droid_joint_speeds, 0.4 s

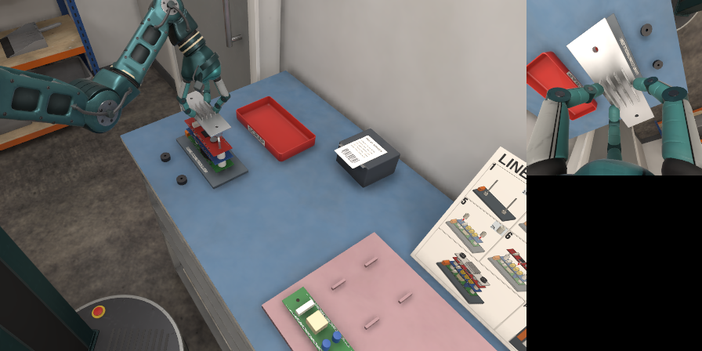R joints -60 40 77 -42 -108 -111, 390 403 177, 0 0 -100, -91 42 0, 45, tips 0 -26 150, 35 20 153, -22 13 150. Torso joints 782. Base. Camera 556 -391 790, -2 67 -74, 100 2 -1

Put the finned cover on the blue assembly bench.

[0.30, -0.45, 0.73, 0.22, 0.21, -0.77, 0.79, 0.000, 0.000, 0.000, 0.000, 0.000, 0.000, 0.000, 0.000, 0.000, 0.000, 0.000, 0.000, 0.000]
